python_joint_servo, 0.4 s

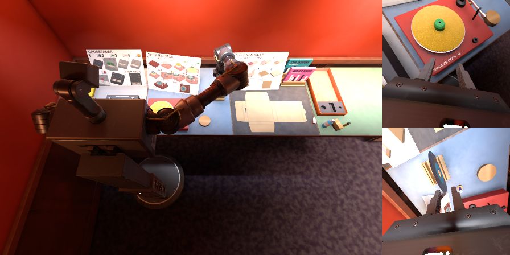R joints 104 58 -123 81 -66 9 30, 532 -538 251, 7 1 -100, -99 13 -7, 25. L joints 43 11 -105 128 -33 -89 -77, 261 -52 140, 46 -45 -76, -70 -71 -1, 52. Torso joints 936. Base. Camera -271 -370 1273, 41 1 -91, 1 -100 -1
right.servo_j([1.808, 1.020, -2.144, 1.406, -1.154, 0.163, 0.526])
right.gripper.move(0.025)
left.servo_j([0.743, 0.187, -1.830, 2.234, -0.581, -1.546, -1.346])
left.gripper.move(0.052)
torso.move(0.936)
base.move(0.000, 0.000, 0.000)

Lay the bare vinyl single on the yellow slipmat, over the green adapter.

right.servo_j([1.706, 0.893, -2.147, 1.133, -1.142, 0.266, 0.273])
left.servo_j([0.737, 0.185, -1.824, 2.233, -0.599, -1.547, -1.337])
